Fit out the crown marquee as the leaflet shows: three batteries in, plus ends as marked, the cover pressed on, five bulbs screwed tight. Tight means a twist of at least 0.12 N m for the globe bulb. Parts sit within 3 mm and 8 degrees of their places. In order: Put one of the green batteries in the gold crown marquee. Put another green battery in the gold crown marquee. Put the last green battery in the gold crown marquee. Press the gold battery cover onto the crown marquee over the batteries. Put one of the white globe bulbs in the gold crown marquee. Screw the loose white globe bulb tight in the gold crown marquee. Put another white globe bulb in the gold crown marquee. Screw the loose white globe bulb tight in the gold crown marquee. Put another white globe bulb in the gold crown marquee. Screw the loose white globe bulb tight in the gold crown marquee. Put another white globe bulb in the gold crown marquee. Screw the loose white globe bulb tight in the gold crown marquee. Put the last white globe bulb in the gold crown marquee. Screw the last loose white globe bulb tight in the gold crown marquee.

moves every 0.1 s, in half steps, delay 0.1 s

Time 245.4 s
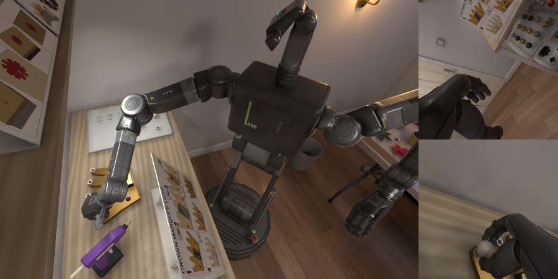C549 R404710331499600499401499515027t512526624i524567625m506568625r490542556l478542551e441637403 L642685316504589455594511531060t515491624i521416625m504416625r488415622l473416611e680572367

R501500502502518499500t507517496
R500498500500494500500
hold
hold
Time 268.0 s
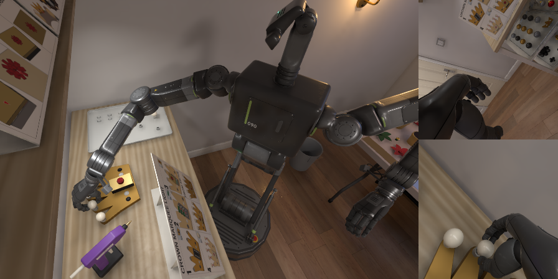C549 R393709343500600499405500468027t515526624i523568625m506568625r491540559l479539553e441647427 L642685316504589455594511531060t515491624i521416625m504416625r488415622l473416611e681572367

R499498498503604501500r500501498l500501498
R499498498502604499500
R500498500502604499500
R502498499502604499500t502516496r499501499l500501499
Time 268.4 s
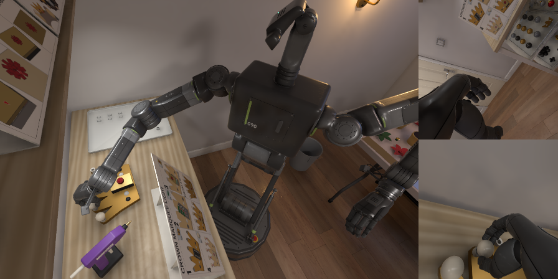C549 R393709343499600499405500531027t515526624i523568625m506568625r491541558l479540552e446653409 L642685316504589455594511531060t515491624i521416625m504416625r488415622l473416611e681572367

R504498499502600499500
R506498500502566499500
R504498501502528499500r500501499
R503498501
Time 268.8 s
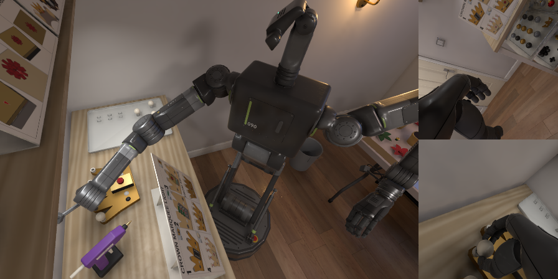C549 R393709343499600500430499572027t515526624i524568625m506568625r490542557l478541551e451651393 L642685315504589455594511531060t515491624i521416625m504416625r488415622l473416611e681572367

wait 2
Rt501509498i500495499m500496499
Rt500501500i500499500m500499500
Rt500499500i500501500m500501500
R498500501500492500500t500499500i499502500m500502500
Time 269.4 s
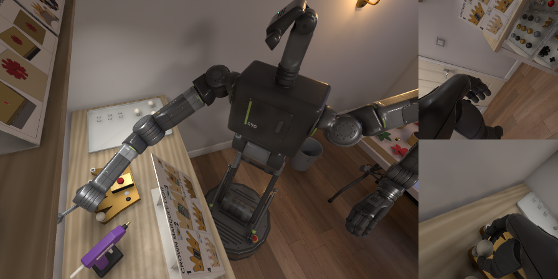C549 R393709343499600500430499572030t516525624i524570626m506569625r490542556l478541551e451651393 L642685316504589455594511531060t515491624i521416625m504416625r488415622l473416611e681572367

R498500501500460500500t500498500i499502500m500502500e478504551
R498500501500424500500t500498500i500502500m500503500
R499500503501402497500t500497500i500502500
R501500502499398498500
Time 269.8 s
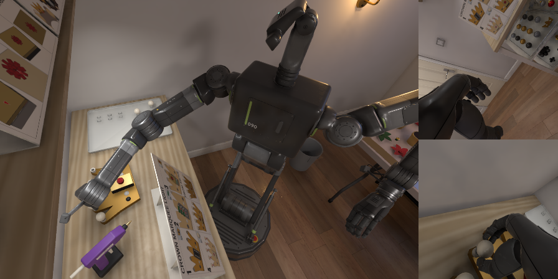C549 R393709343499600500409499542034t515523624i524572626m506572625r490542556l478541551e446652408 L642685315504589455594511531060t515491624i521416625m504416625r488415622l473416611e681572367

R500500500499398498500r500500503l500500502
R502502499500396500500r500499504l500499503e478474591
R501500497498396501500r500497504l501498506
R501498497497398499500m500501500r500499505
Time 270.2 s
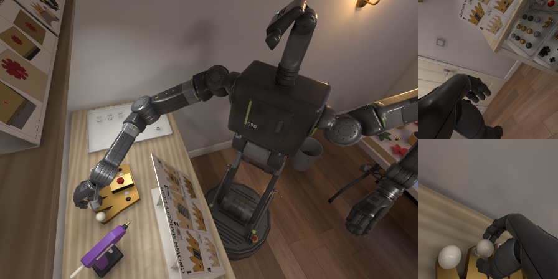C549 R393709343499600501405499470037t515521624i523573626m506573625r490542559l478541554e442648426 L642685316504589455594511531060t515491624i521416625m504416625r488415622l473416611e681572367

R499498496497410499500r500499505l500500503e488468538
R497500497499422498500r500501503l500500502
R497498497497428499500r500500502l500500502
R497496497498430501500r500500502
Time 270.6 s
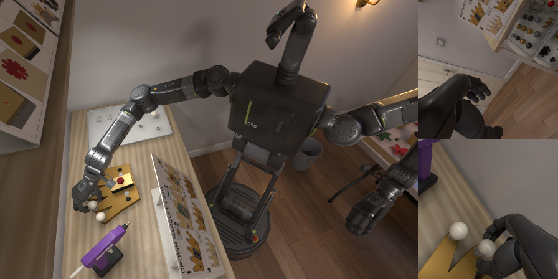C549 R394709342500600500440500420038t515521624i523573626m506574625r490540565l478540558e440643431 L642684316504589455594511531060t515491624i521416625m504416625r488415622l473416611e681572367

R497496499498432501500
R499498498498438501500
R499500498498462501500
hold
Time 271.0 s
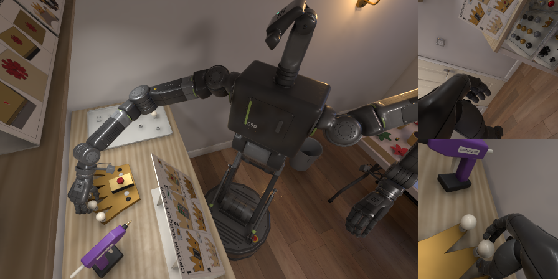C549 R394709342500600499481499402038t515521624i523573626m506574625r490540566l479540559e440645427 L642684316504589455594511531060t515491624i521416625m504416625r488415622l473416611e681572367

hold
R499498498502500499500t500501500i500499500m500499500
Rt500505500i500495500m500495500
R497498499i500494500
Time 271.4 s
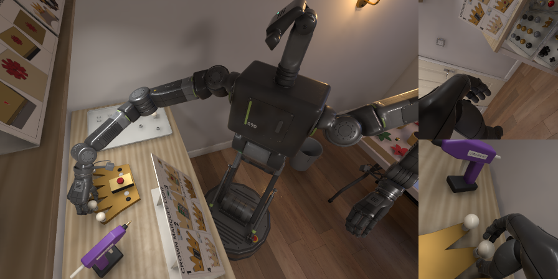C549 R394708342500600499484499401035t516522624i523571626m506572625r490540566l479540559e440645427 L642684316504589455594511531060t515491624i521416625m504416625r488415622l473416611e681572367

R497500499t499505500i500494500m500495500
R497498497t499500500i500499500m500499500
R497500497500502500500t500507499i500497499m500497499r500500499l500500499
R497500497500506500500t501514496i499494498m500494498r500500497l500500497
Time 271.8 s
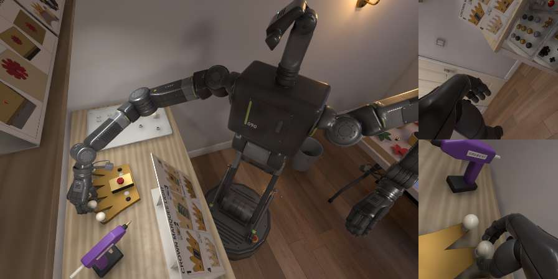C549 R393708342500600499483500401030t516524625i524568626m506569625r490540566l478540559e440645426 L642685316504589455594511531060t515491624i521416625m504416625r488415622l473416611e681572367

R497500499500528500500t501519495i499492498m500493497l501500497
R497500499500552500500r500500497
R499500498500566500500t501518495i499491498m500493498r500500497l501501498e501500525
R499500498500572500500r500500497l500500498e510524516
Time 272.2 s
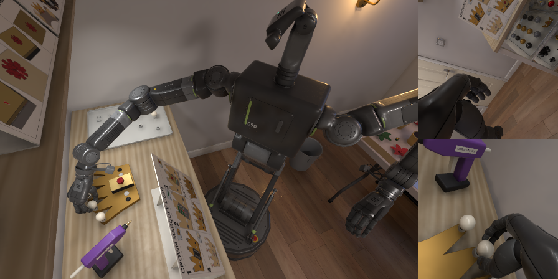C549 R393709342500600500460500409028t516526624i524568625m506568625r490540563l479540556e440644430 L642685316504589455594511531060t515491624i521416625m504416625r488415622l473416611e681572367

R499500498500576500500r500500497l500500498e520546501
R499500498500582500500m499492497r500500497l500500498e524552483
R499500498500592500500
R497502499501598502500r500501498l500501498
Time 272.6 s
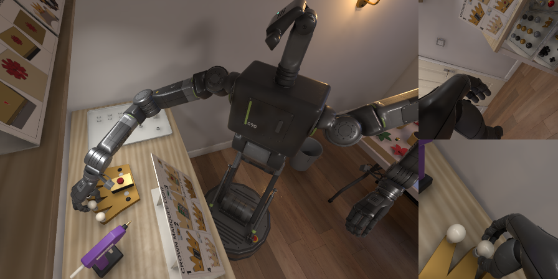C549 R393709342500600499413500451027t515526624i524568626m506568625r490540559l479540553e444653428 L642684316504589455594511531060t515491624i521416625m504416625r488415622l473416611e681572367

R497502499503602501500
R497502499502604499500
R498502501502604499500t503517496r499501499l500501499
R500500500502604499500
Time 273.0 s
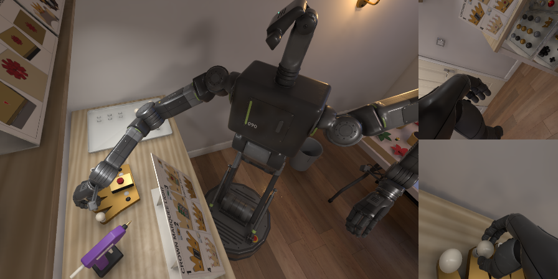C549 R393709343499600499403499523027t515526624i524567625m506568625r490541557l478541552e449658410 L642685316504589455594511531060t515491624i521416625m504416625r488415622l473416611e681572367

R501500502502602499500
R503500501504584499500t502518495m500493498r500501499
R503500501504546499500
R503500501
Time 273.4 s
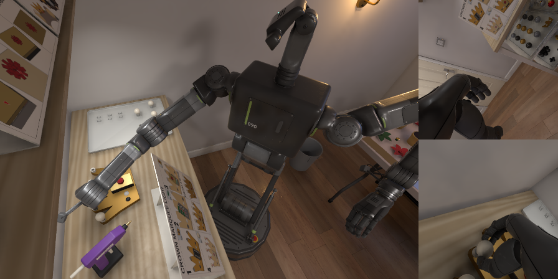C549 R393709343499600500429499570027t516526624i524568626m506568625r490542556l478542551e454655391 L642685315504589455594511531060t515491624i521416625m504416625r488415622l473416611e681572367

hold
hold
R501500502500498500500t500510498i499494499m500496499
R500500500t500501500i500499500m500499500
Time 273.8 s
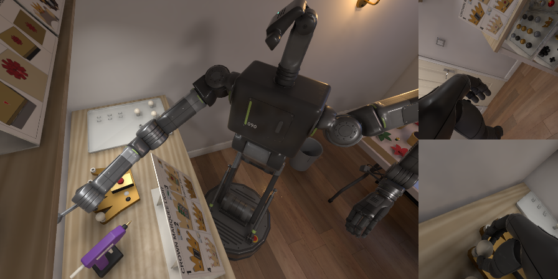C549 R393709343499600501431499572028t517525625i525568626m506568625r490542556l478542551e454655391 L642685315504589455594511531060t515491624i521416625m504416625r488415622l473416611e681572367

Rt500499500i500501500m500501500
R500500500499490498500t500499500i500502500m500502500
R499502498499454498500t500499500i500502500m500502500e481516558
R497502499500416500500t500498500i500502500m500503500
R500502500500392500500t500496500i500503500m500504500
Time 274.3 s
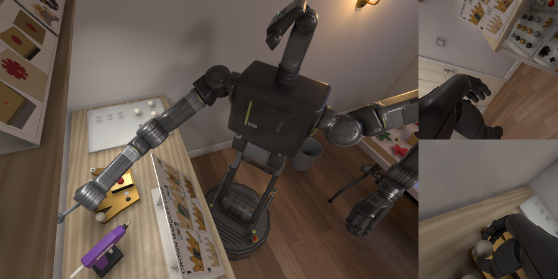C549 R393709343499600500417499556032t517523625i525570626m506570625r490542556l478542551e451658401 L642685315504589455594511531060t515491624i521416625m504416625r488415622l473416611e681572367

R500500500500384500500i500503500m500502500r500500501e468496622
R502498499499382498500t499498500i499502500r500498503l500500503
R501498497499384498500r500498506l501498505
R501498497497392499500t499500500r500499504l500499503
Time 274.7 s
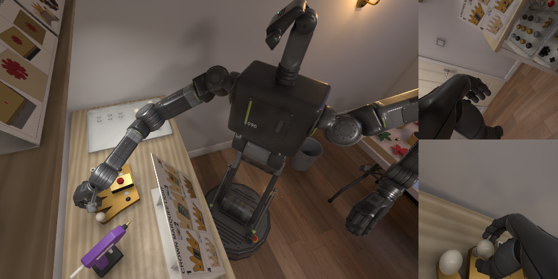C549 R393709343500600501402500478038t516520625i524574626m506573625r490541558l478542553e445655423 L642684316504589455594511531060t515491624i521416625m504416625r488415622l473416611e681572367

R501496497497402499500t499500500m501501500l500498504e479462554
R499496498497410499500r500500502l500499504
R497498499497416499500l501499503
R497498497497422499500r500500502
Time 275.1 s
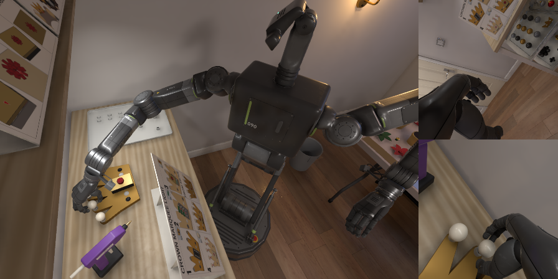C549 R394709342500600501444501417039t515520625i524574626m507574625r490540563l478539559e442649431 L642684316504589455594511531060t515491624i521416625m504416625r488415622l473416611e680572367

R496496495498424501500r500500502l501500501
R499496496498424501500r500500502l500500501
R499498498500424500500r500500502
R499498498497432499500
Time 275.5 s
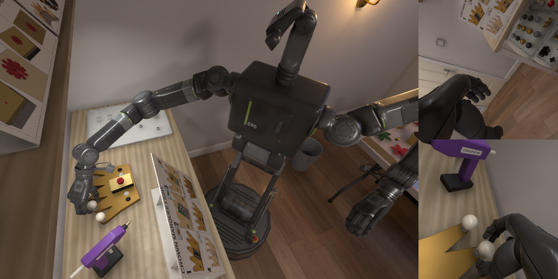C549 R394709342500600500495500400039t515520625i524574626m507574625r490540565l479539560e442649423 L642684316504589455594511531060t515491624i521416625m504416625r488415622l473416611e680572367

R501498497497458499500
R501500497
hold
hold
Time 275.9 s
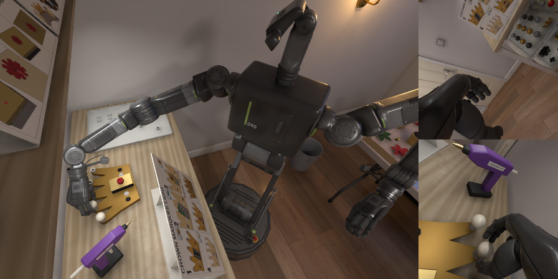C549 R394709342501600499514499401039t515520625i524574626m507574625r490540566l478539560e442649417 L642685316504589455594511531060t515491624i521416625m504416625r488415622l473416611e680572367

Rt500502500i500497500m500499500
R497500499t500506500i500493500m500495500
Ri500493500
Rt500505500i500492499m500495500
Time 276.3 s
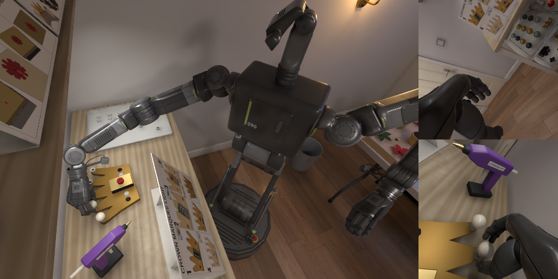C549 R394709342501600499514499401032t516523625i524569626m507571625r490540566l478539560e442649417 L642684316504589455594511531060t515491624i521416625m504416625r488415622l473416611e680572367

R499500498500502500500t499500500m500495500
R497500499500508500500t500504499i500496499m500498499
R496500499503532501500t500512497i499495498m499497498r500500498l501500498
R498500501503560501500t501519495i498492498m499494497r500500497
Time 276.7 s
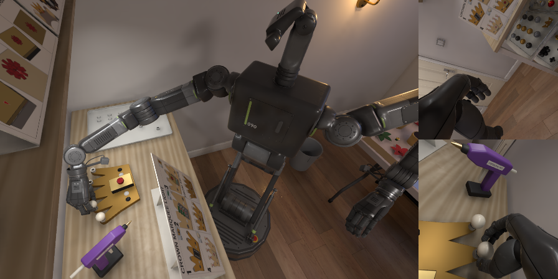C549 R393709342500600500504500400029t515524625i524566626m507568625r490540565l479539559e442649420 L642685316504589455594511531060t515491624i521416625m504416625r488415622l473416611e680572367

R500500500498574501500t501519495i498491498m499493498r500500497l501500497
R500500500497578499500i498490498r500500497e503506550
R499500498499576498500i499489497r500500497l501500497e513524525
R499500498500582500500m500492497r500500497e527550503
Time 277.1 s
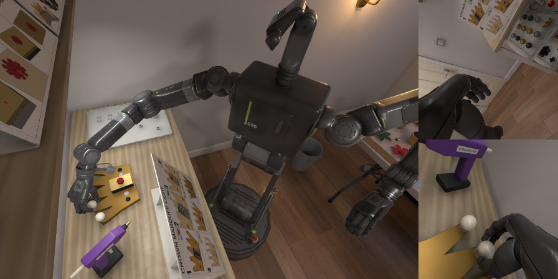C549 R393709342500600499453499412027t515526624i524566626m506569625r490540561l479539556e443651430 L642684316504589455594511531060t515491624i521416625m504416625r488415622l473416611e680572367

R497502499500590500500i498489497r500500497l500500498e531558487
R498502501500598500500t503517496r500501497l500500498
R498502501502600499500
R498502501502602499500r500501498l500501498
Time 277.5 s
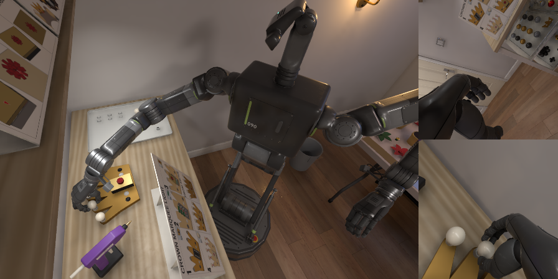C549 R393709342500600498412499453027t515526624i524566626m506568625r490540558l479539553e449661424 L642685316504589455594511531060t515491624i521416625m504416625r488415622l473416611e680572367

R499500503502604499500
R499500503504604499500
R501500502504604499500r499501499l500501499
R504500499503576501500
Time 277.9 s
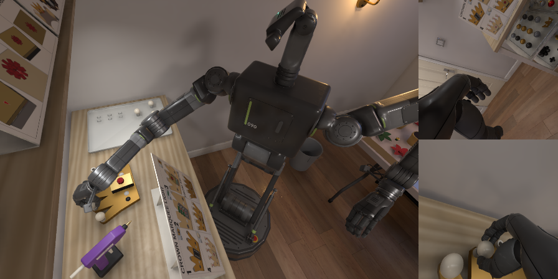C549 R392709343500600499406500534027t516525624i524566626m506568625r490541557l479541552e454664405 L642685316504589455594511531060t515491624i521416625m504416625r488415622l473416611e680572367

R504500499503536501500
Rr500502499l500501499
hold
hold
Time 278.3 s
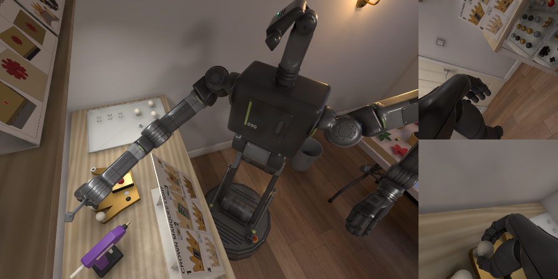C549 R393709343499600500413499549027t516526624i524566626m506568625r490543556l478542551e455663399 L642685315504589455594511531060t515491624i521416625m504416625r488415622l473416611e680572367

hold
R500500500t500512497i499492498m500495499
Rt500503499i500498499m500498499
Rt500499500i500501500m500501500
R500500500500492500500t500499500i500501500m500501500
R498500501500458500500t500498500i499502500m500502500
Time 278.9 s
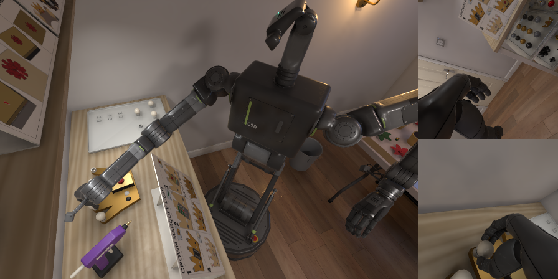C549 R393709343499600500412499547030t516524625i525568626m506570625r490543556l478542550e455663400 L642685316504589455594511531060t515491624i521416625m504416625r488415622l473416611e680572367

R497500499499422498500t500498500i499502500m500502500e476506587
R498498501499402498500t500495500i500506500m500505500r500499502l500499501
R498498501499396498500t499497500m500503500r500498504l500499503
R499500498498396501500i500503499m500501500r500496505l501498506
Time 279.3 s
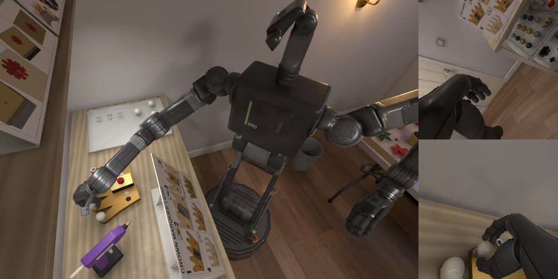C549 R393709343500600501401500486039t516520624i524574626m506574625r490542557l478541552e450663418 L642685316504589455594511531060t515491624i521416625m504416625r488415622l473416611e680572367

R501500496498396501500t499500500r500498506l501499504
R501500497497400499500i500499500r500500504
R501498497497404499500r500501503l500500502e476460534
R499498498497410499500r500500502
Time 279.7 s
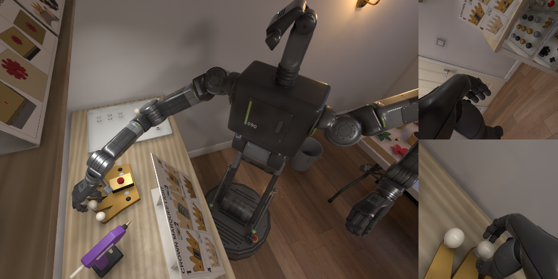C549 R393709342500600500434500424039t515520624i524574626m506573625r490540563l478540556e446657429 L642684316504589455594511531060t515491624i521416625m504416625r488415622l473416611e680572367

R497496497497418499500r500500502
R499498496497420499500r500500502l500500502
R499498496498418501500
R499498496498418501500
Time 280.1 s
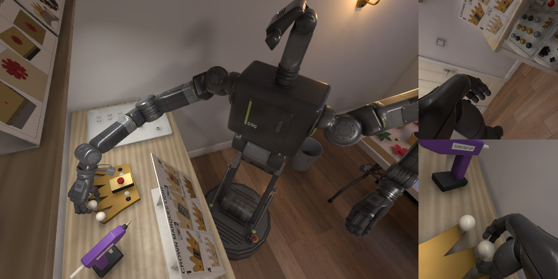C549 R393709343500600500488500401039t515520624i524573626m506573625r490540566l478540559e444654424 L642684316504589455594511531060t515491624i521416625m504416625r488415622l473416611e681572367

R501498496498442501500l501499501
R501498496500474500500
hold
hold
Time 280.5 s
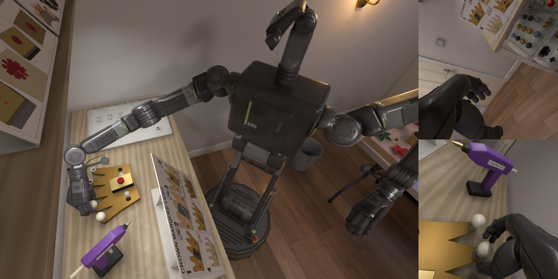C549 R394709342501600499514499401039t515520624i524573626m506573625r490540566l479539560e444652415 L642685316504589455594511531060t515491624i521416625m504416625r488415622l473416611e681572367

hold
Rt500505500i500494500m501496500
hold
R498500501t500505500i499493500m500495500
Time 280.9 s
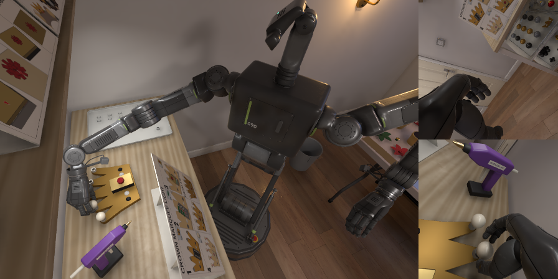C549 R393709342500600499514499401033t515522625i524569626m507570625r490540566l479539560e444652416 L642684316504589455594511531060t515491624i521416625m504416625r488415622l473416611e681572367

R498498501500502500500t500500499i499493499m500495500
Ri500498499m500495500
R498500501500508500500t500505499i500497499m500499500
R496500501500536500500t501513498i499494498m500498498r500500498l500500498
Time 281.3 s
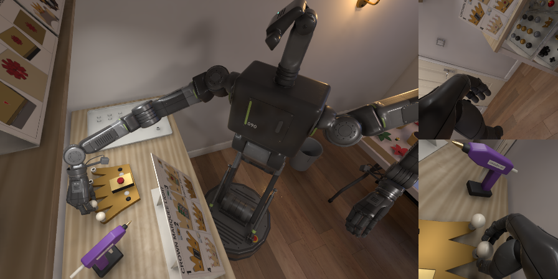C549 R393709342500600499513499401030t515521624i524566626m507567626r490540566l479539560e444652417 L642685316504589455594511531060t515491624i521416625m504416625r488415622l473416611e681572367

R498500501500566500500t501517497i499492498m499496498r500500497
R500500500500582500500t501514497r500500497l501500497e514528561
R499500498500588500500t501514497i498490498m500494498r500500497e527548535
R499500496500590500500t502515496i498489497m500492497r500500497l501501497e540564505
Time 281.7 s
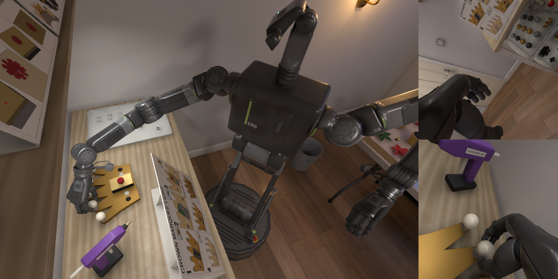C549 R393709343500600500467500406028t515525624i525567626m506568625r490540563l479539557e447658427 L642684316504589455594511531060t515491624i521416625m504416625r488415622l473416611e681572367

R497500497500594500500t502517496r500500497
R497502499500600500500t503517496r500500497l500500498
R497502499500602500500r500500497l500500498
R499502498502602499500
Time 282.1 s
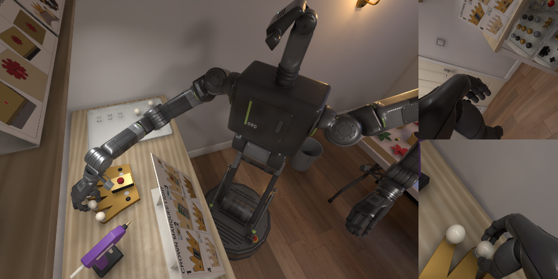C549 R393709343500600499415499448027t515525624i524566626m506567625r490540560l479540554e454668422 L642685316504589455594511531060t515491624i521416625m504416625r488415622l473416611e680572367

R499500498502602499500
R499500498503604501500r499501498l500501498
R501500497503604501500
R501500497502588499500
